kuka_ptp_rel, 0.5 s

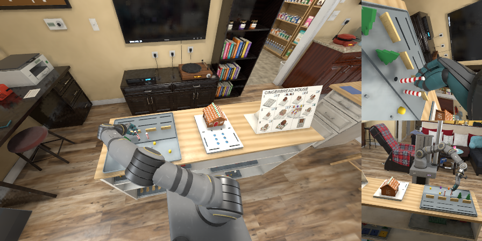R joints -71 59 -34 63 -18 58 53, 484 345 941, 0 -44 -90, 100 0 0, 3, tips 13 33 104, 20 51 105, 5 47 105. Torso joints 586. Base. Camera 16 147 1554, 64 -11 -76, -17 -98 0

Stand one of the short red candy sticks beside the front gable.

PTP_REL {A1 -9.76, A2 -23.79, A3 -6.09, A4 37.22, A5 -10.06, A6 -24.75, A7 -2.65}
GRIP(0.0)
